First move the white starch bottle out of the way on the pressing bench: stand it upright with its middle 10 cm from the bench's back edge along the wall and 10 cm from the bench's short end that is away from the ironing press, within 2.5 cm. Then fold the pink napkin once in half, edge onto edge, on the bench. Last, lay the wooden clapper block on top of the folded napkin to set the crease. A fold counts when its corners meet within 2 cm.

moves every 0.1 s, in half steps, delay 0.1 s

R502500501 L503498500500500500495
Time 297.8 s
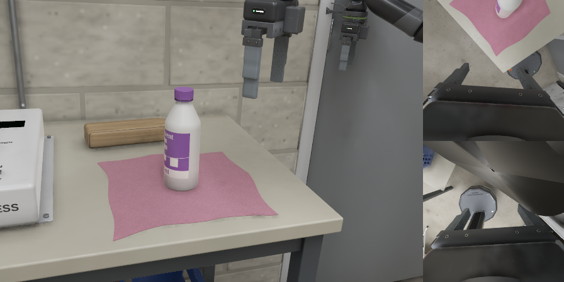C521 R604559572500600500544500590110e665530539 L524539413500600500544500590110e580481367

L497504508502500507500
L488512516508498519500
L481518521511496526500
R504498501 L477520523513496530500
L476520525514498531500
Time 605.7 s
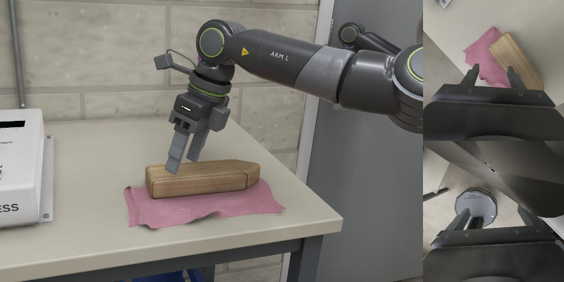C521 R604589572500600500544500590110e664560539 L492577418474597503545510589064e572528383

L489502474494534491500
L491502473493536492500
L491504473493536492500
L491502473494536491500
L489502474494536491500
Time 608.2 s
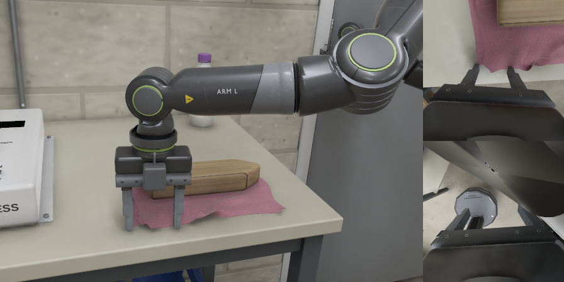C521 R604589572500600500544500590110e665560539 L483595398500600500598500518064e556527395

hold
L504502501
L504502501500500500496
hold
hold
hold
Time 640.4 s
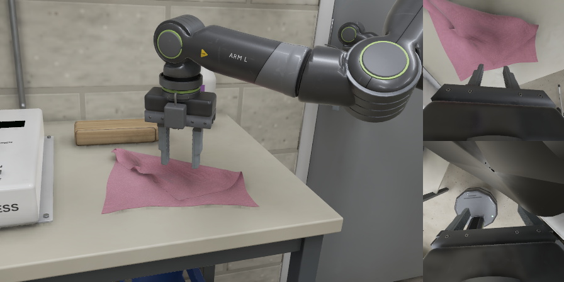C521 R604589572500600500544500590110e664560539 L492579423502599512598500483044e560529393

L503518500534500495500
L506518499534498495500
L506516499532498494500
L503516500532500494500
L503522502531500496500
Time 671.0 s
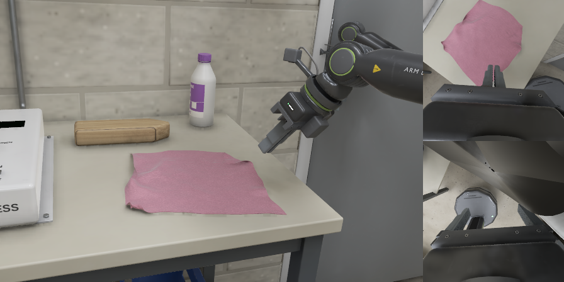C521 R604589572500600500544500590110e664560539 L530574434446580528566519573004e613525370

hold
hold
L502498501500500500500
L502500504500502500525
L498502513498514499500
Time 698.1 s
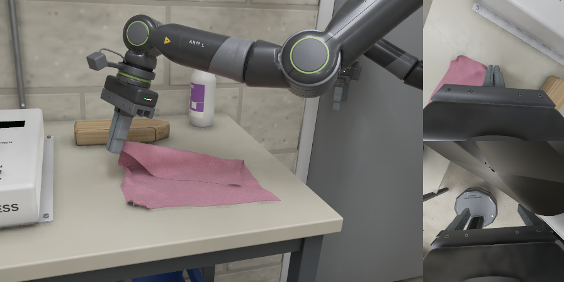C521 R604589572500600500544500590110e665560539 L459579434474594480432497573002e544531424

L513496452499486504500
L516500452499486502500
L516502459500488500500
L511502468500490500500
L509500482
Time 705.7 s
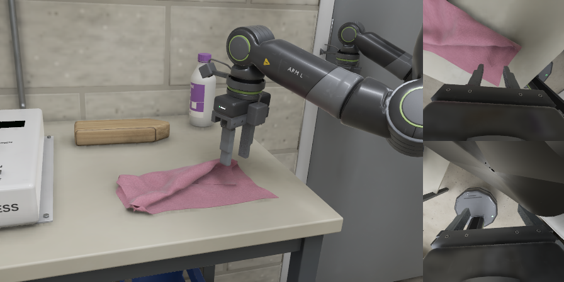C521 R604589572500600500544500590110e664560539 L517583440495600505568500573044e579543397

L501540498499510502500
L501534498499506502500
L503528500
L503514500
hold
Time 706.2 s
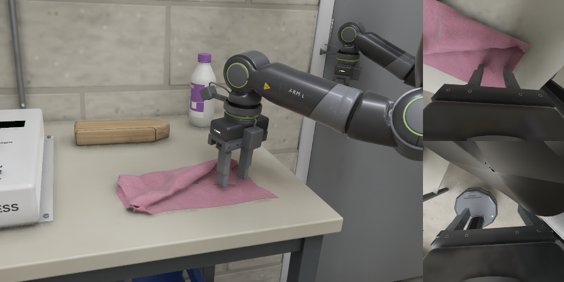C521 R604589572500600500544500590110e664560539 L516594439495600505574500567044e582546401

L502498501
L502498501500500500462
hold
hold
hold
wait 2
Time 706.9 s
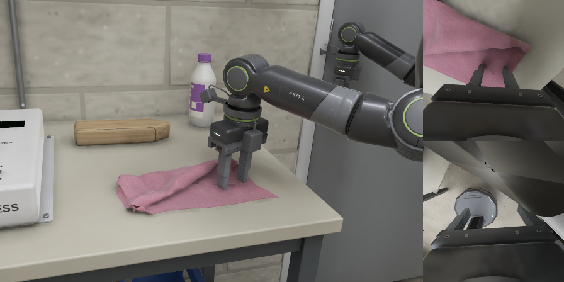C521 R604589572500600500544500590110e664560539 L516594439496600505574500567035e583547401

hold
hold
hold
hold
L503494500498500499500
L503490500498500499540
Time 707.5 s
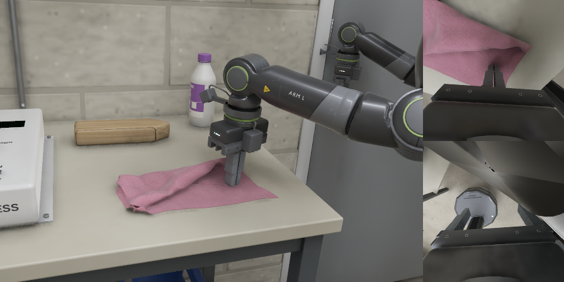C521 R604589572500600500544500590110e664560539 L516594439496600505574500567002e583546401

L502492501498500499540
L503496502498500499540
L503498502500500500540
L502498501500500500533
hold
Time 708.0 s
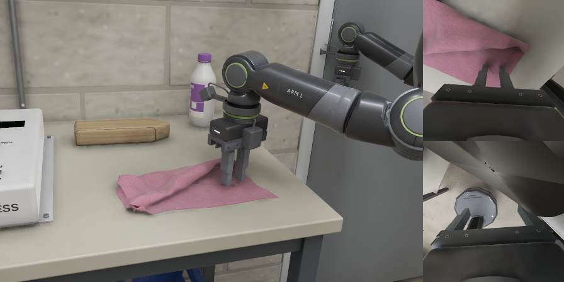C521 R604589572500600500544500590110e664560539 L516593439497600504574500567033e582546401

hold
hold
hold
L502504501
L502508501
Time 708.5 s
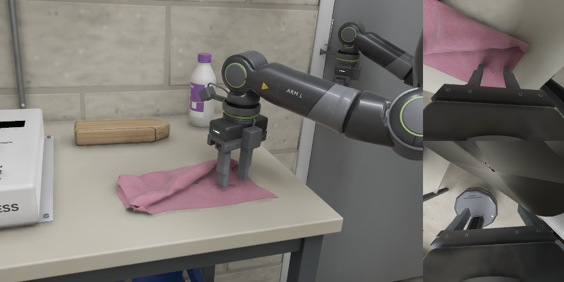C521 R604589572500600500544500590110e664560539 L516593439497600504574500567045e582546401

hold
L503500500
hold
hold
L504498498495500496500
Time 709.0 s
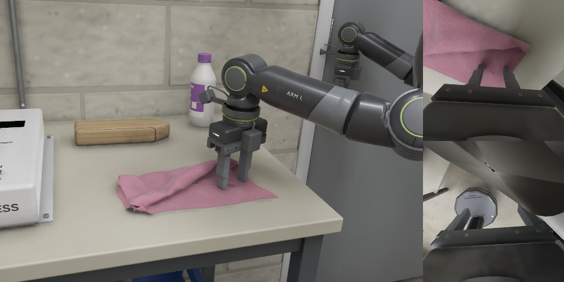C521 R604589572500600500544500590110e664560539 L516595439497600504574500567045e582547402

L506498499492500494500
L504498501
L503498500498500499500
L503498500
hold
L502498501500500500461
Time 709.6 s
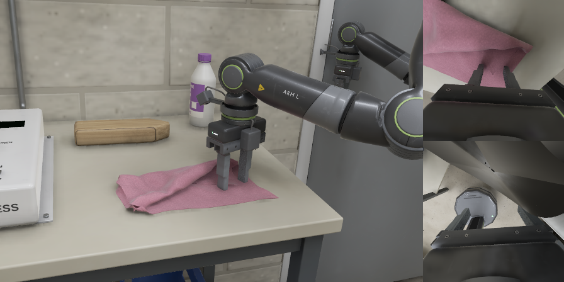C521 R604589572500600500544500590110e664560539 L517595439500600500574500567045e581547404

hold
hold
hold
hold
hold
hold
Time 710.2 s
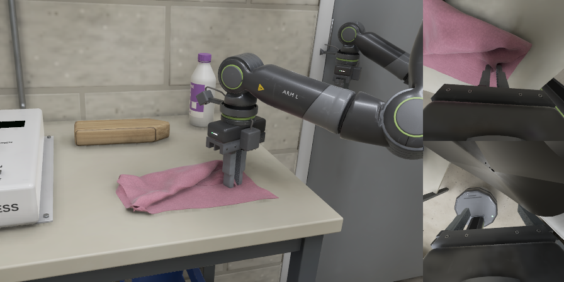C521 R604589572500600500544500590110e664560539 L517595439500600500574500567005e581547404

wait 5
L503502500
hold
hold
hold
L506484499503498502500
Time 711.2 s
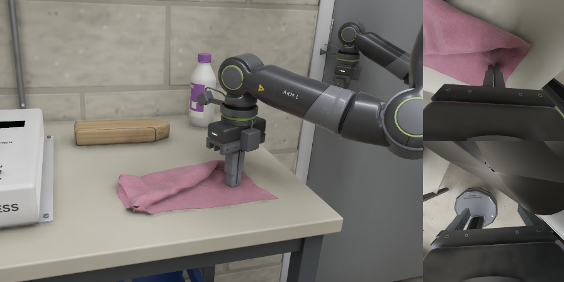C521 R604589572500600500544500590110e664560539 L517595439500600500574500567002e581547404

L510470497504496505500
L515464494505494506500
L519466492507490508500
L526476489508486509500
L532484487507482508500
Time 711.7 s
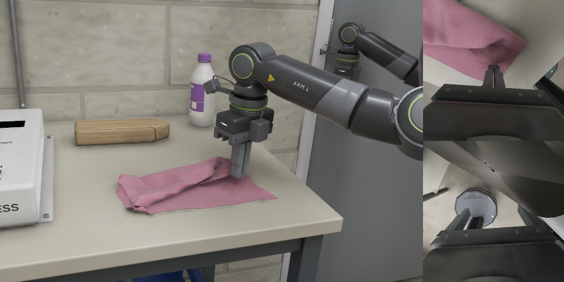C521 R604589572500600500544500590110e664560539 L519588437495600504570500571002e583544396

L536490485507480508500
L536494485507480508500
L534496485505480506500
L530496487504482505500
L518498493503490502500
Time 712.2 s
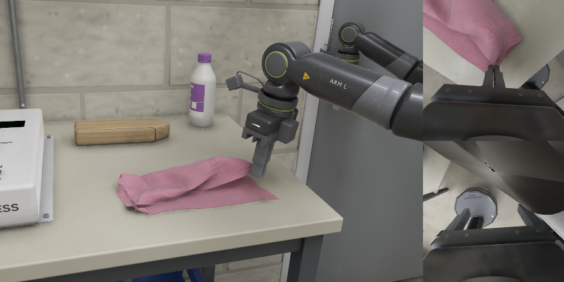C521 R604589572500600500544500590110e664560539 L528586433487599508556500583002e594539385

L507498498
hold
hold
hold
hold
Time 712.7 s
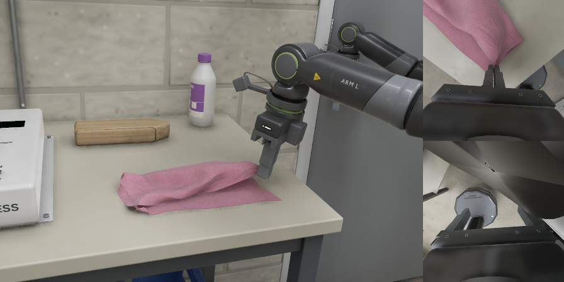C521 R604589572500600500544500590110e664560539 L530586432485599509552500585002e596538383

L509500492
L515500484
L517502480
L516504482
L515510486
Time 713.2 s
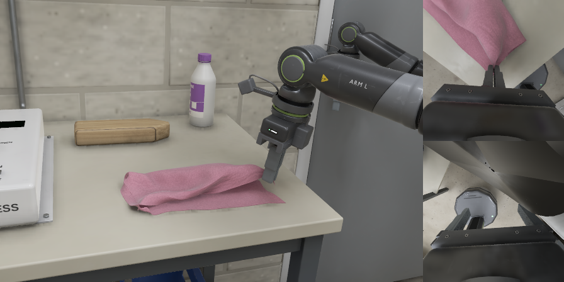C521 R604589572500600500544500590110e664560539 L533586429485598509552500585002e598535379

L512516494
L510518497
L507516500
L504510501
hold
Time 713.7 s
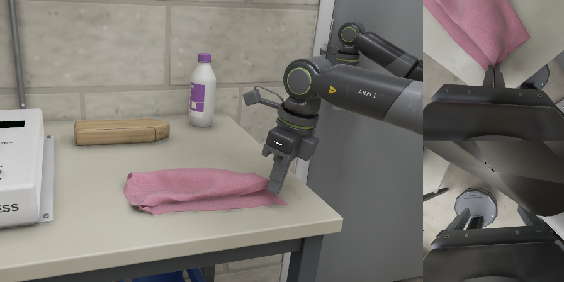C521 R604589572500600500544500590110e664560539 L535591427485599509552500585002e602535379

hold
hold
hold
L500482503
L499468502
L497462500
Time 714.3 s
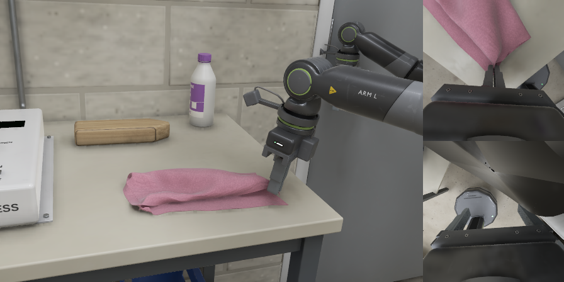C521 R604589572500600500544500590110e664560539 L535590427485599509552500585002e602535379

L497464500
L502470491
L508478483
L513488477
L514496478
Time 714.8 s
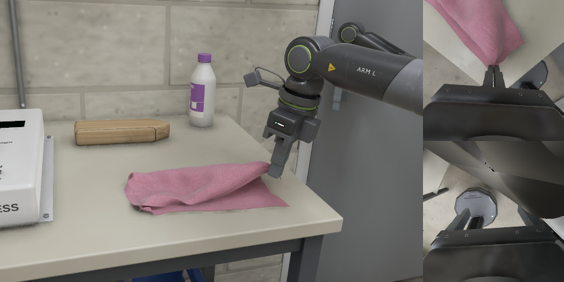C521 R604589572500600500544500590110e664560539 L534581425485599509552500585002e597527372

L511500486
hold
hold
hold
hold
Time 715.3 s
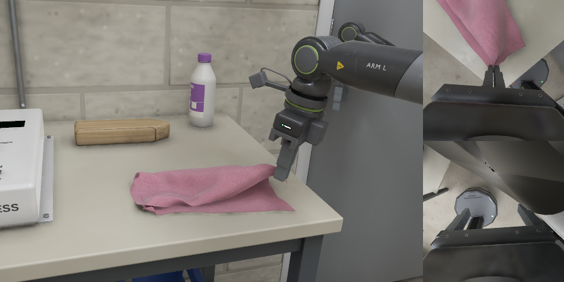C521 R604589572500600500544500590110e664560539 L536581422485599509552500585002e598522368

L507508500500502500500
L510518500500504500500
L511520498500506500500
L511520498500506500500
L511520498499504502500
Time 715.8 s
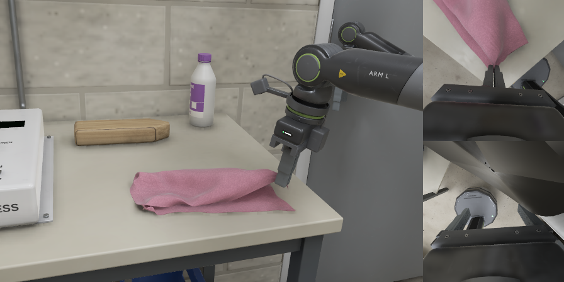C521 R604589572500600500544500590110e664560539 L537585422486599510555500584002e601525370

L511518496499502502500
L511518496500502500500
L510516497
L510516497
L508514496
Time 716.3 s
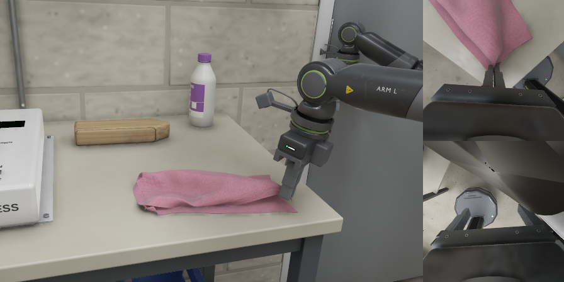C521 R604589572500600500544500590110e664560539 L540590421486599510557500582002e605528372

L507508498
hold
hold
hold
L505500496
L506502492500500500522
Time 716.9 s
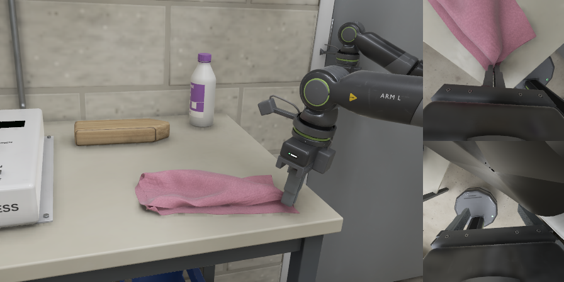C521 R604589572500600500544500590110e664560539 L541593420486599510557500582002e607529373

hold
hold
hold
hold
hold
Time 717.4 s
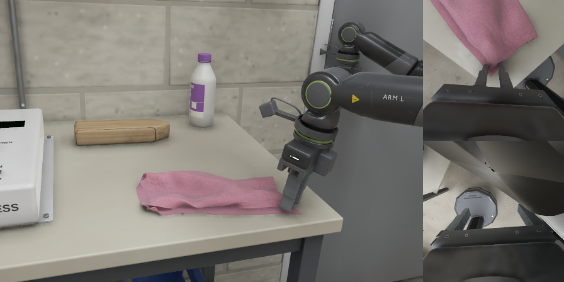C521 R604589572500600500544500590110e664560539 L541593419486599510557500582024e608528372

L503494500
L504478501
L503462502
L502450501
L503444500
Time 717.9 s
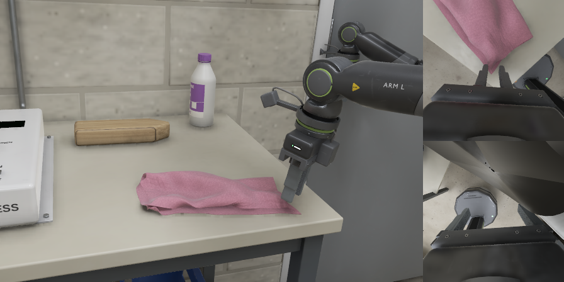C521 R604589572500600500544500590110e664560539 L541587419486599510557500582024e606524369

L503450500
L502462501
L502480501
hold
hold
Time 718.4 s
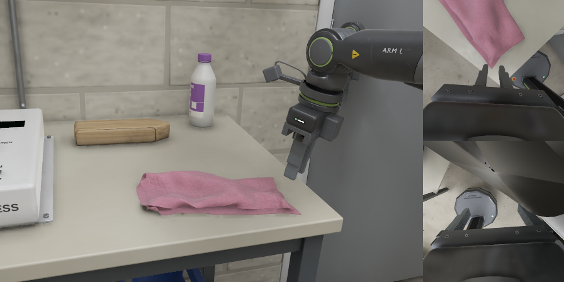C521 R604589572500600500544500590110e664560539 L541578419486599510557500582024e599512362

L485488514500500500540
L463480529500500500540
L442476544500496503540
L429476557500492503540
L422480564499486504540
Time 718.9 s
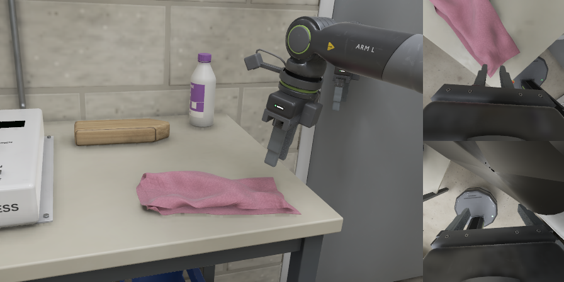C521 R604589572500600500544500590110e664560539 L531574426485598510555500583035e593519367

L419488567500480507540
L418496568501476508540
L419500567501474508536
L419500567501472508500
L419500567503472510500
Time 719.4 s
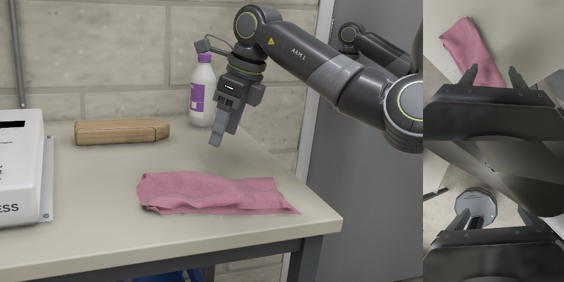C521 R604589572500600500544500590110e664560539 L508572444478597507536502593078e576540395

L419502567502474511500
L419502567500472510500
L419500567500472510500
L418500566500472510500
L418502566502472511500
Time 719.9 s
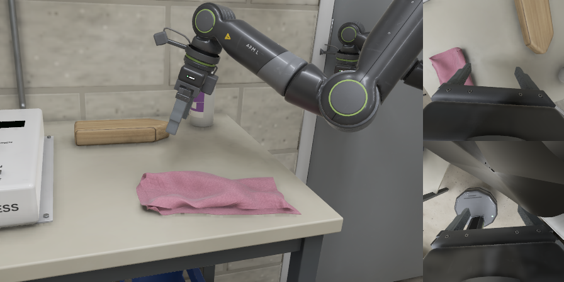C521 R604589572500600500544500590110e664560539 L484573463469595500510503599100e562546425

L418502566502474511500
L419500564503474510500
L420500562503472510500
L422500559500474510500
L428500556500476510500
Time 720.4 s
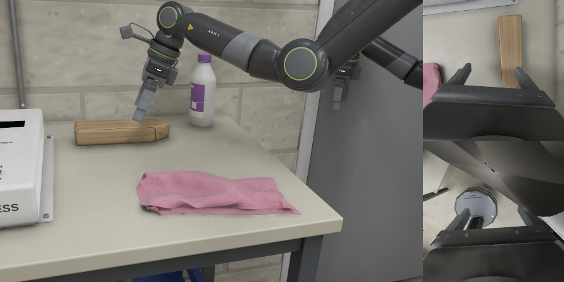C521 R604589572500600500544500590110e664560539 L461574481463593493484501599100e548536449

L443500542501480508500
L462500527502486507500
L482500511
hold
hold
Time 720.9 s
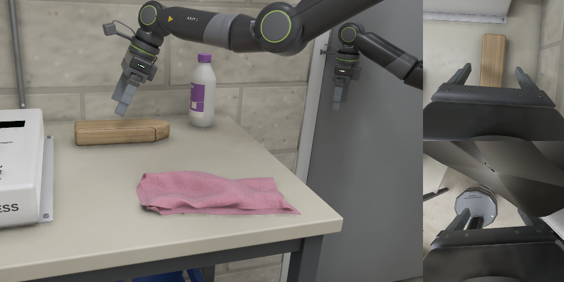C521 R604589573500600500544500590110e665560539 L450575490460591488472500596100e538522463

hold
hold
hold
L504518498
L504540498
L503552500
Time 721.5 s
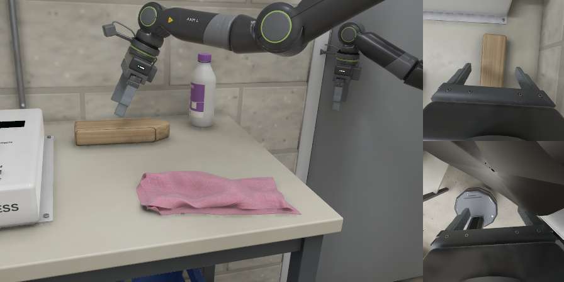C521 R604589572500600500544500590110e665560539 L450576490459591488472500596100e538522463

L502554501
L503548500
L504536498
L506516499500502500500
L506502499
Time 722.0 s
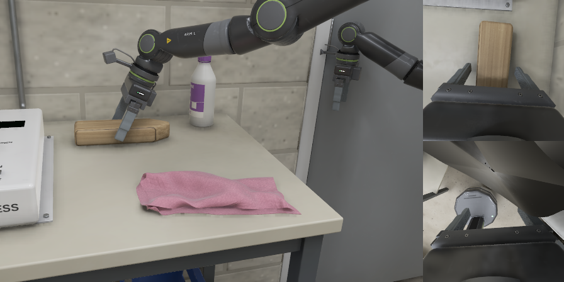C521 R604589573500600500544500590110e665560539 L449591490459591488472500596100e535517468

hold
L507494498500500500460
L507494498500500500460
L505496496500500500460
hold
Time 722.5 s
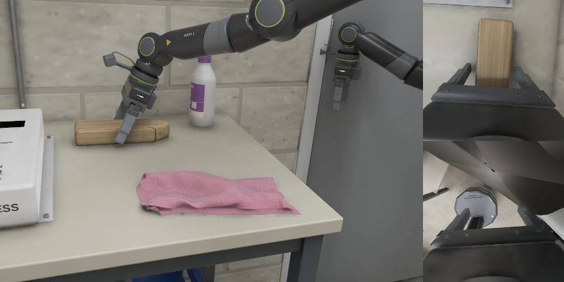C521 R604589572500600500544500590110e665560539 L449591490460591488473500596100e535516469

L506494499500500500460
L507496498500500500460
L506496499500500500490
L506496499500500500490
L506492499502500501490
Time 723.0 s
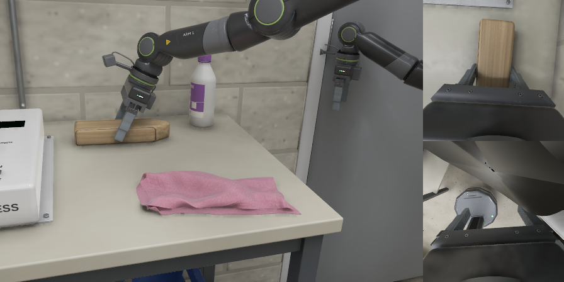C521 R604589572500600500544500590110e665560539 L449591490460591488472500596070e534515469

L506474499
L504454498
L505448496
L507454498
L506470499
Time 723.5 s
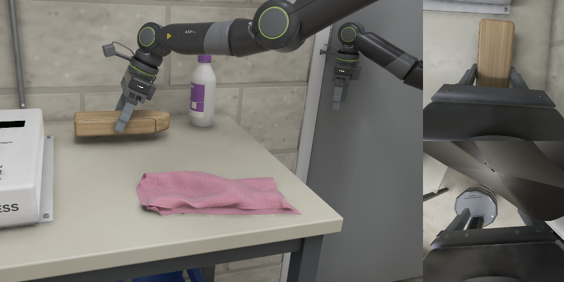C521 R604589572500600500544500590110e665560539 L449585490460591489472500596070e537521465

hold
hold
hold
hold
hold
L504492501
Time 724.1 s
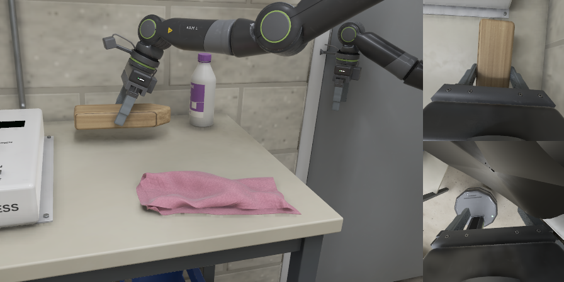C521 R604589572500600500544500590110e665560539 L450582490460591489472500596070e538522464

hold
hold
hold
L520484483
L539474465
L557472445
